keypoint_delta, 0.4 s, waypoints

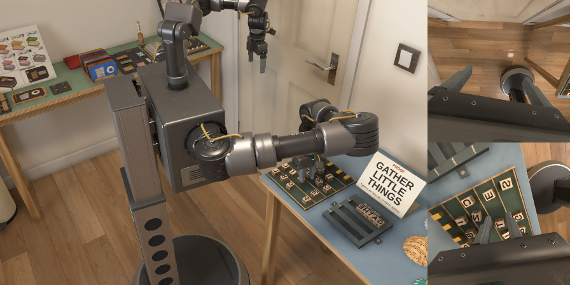R 298 1006 1021, 1 100 0, -93 1 -36, 31. L 159 845 1587, 0 100 0, 36 0 -93, 110. Base. Camera 1070, -3 63 78, 100 4 0

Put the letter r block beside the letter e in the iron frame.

R430507547500500496498500503 L500500500 B500500500
